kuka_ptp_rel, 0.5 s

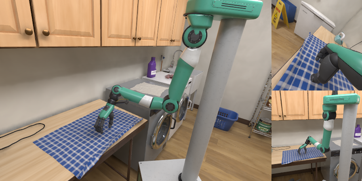R joints 24 3 97 35 -85 -68, 547 -68 795, 2 1 -100, 70 71 2, 60, tips 21 18 154, 30 98 154, 6 98 155. Camera 517 780 1393, -17 -92 -35, -99 15 8

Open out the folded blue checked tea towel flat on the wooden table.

PTP_REL {A1 2.72, A2 0.12, A3 -4.90, A4 0.88, A5 2.35, A6 -4.98}
GRIP(60.5)
